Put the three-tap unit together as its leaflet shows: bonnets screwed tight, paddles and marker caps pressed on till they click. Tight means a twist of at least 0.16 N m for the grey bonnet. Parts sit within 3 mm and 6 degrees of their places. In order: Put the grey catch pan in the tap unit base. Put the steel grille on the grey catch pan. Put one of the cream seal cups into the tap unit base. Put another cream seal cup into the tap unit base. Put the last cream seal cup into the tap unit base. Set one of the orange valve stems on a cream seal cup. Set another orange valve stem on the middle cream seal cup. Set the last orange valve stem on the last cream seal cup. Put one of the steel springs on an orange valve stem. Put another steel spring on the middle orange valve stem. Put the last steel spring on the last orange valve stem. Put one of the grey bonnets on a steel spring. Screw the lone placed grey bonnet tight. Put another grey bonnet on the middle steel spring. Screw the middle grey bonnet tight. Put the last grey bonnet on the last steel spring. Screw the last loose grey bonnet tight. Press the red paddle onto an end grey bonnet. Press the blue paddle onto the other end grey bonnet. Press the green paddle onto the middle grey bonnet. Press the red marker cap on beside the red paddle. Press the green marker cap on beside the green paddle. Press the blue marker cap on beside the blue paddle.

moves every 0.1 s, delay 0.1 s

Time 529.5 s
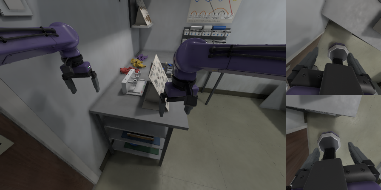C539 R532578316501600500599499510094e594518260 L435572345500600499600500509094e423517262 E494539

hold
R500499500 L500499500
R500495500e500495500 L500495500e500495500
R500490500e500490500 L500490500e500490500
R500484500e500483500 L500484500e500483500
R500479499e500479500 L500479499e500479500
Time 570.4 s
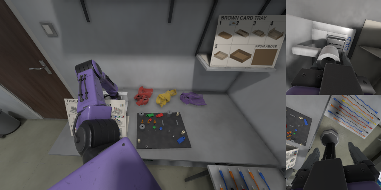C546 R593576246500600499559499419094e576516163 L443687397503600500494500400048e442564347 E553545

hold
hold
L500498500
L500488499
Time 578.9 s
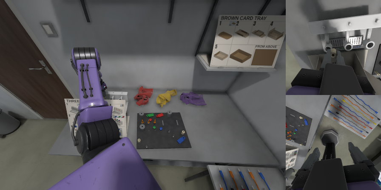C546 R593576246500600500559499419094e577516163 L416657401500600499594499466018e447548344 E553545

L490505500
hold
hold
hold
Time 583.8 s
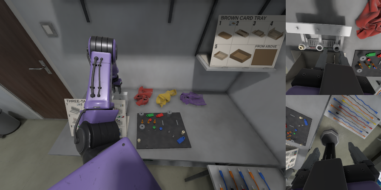C546 R593576246500600499559499419094e576516163 L451649403500600500599500483038e465538343 E553545

L575501494500490500500
L574502492500489500500
L575503489500488500500
L574504485500487499500
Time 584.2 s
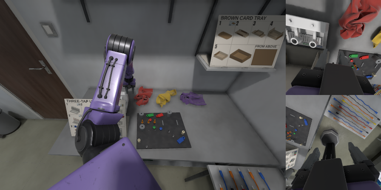C546 R593576246500600499559499419094e576516163 L482649400499600500600501499038e486537339 E553545

L573506479500486499500e546503482
L568509470500485499500e545502479
L562512461500483499500
L551515450500482500500
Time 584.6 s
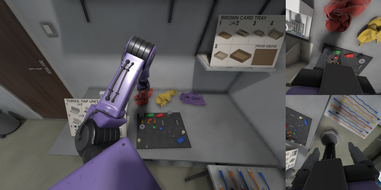C546 R593576246500600499559499419094e576516163 L504651392500600500599500515038e499538334 E553545

L538518442500481500500
L522520435499482500500
L506520431499483499500
L493520430500484499500
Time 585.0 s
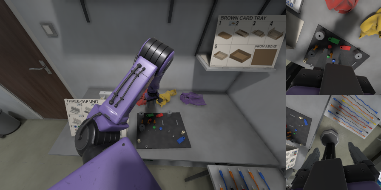C546 R593576246500600499559499419094e576516164 L517658371500600500593500538038e510536323 E553545

L483520431500485499500
L476520433500486500500
L471519434499488500500
L467520435499489500500
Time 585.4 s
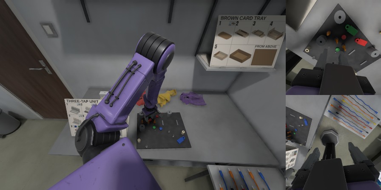C546 R593576246500600499559499419094e576516164 L509667343500600500583499556038e507531322 E553545

L463523437499490500500
L464525445500491500500
L471524458500493500500
L481519473
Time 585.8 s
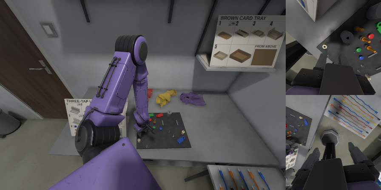C546 R593576246500600500559500419094e577516163 L498674324501600500577500564038e492535336 E553545

L491511487500498500500
hold
L500500499
hold
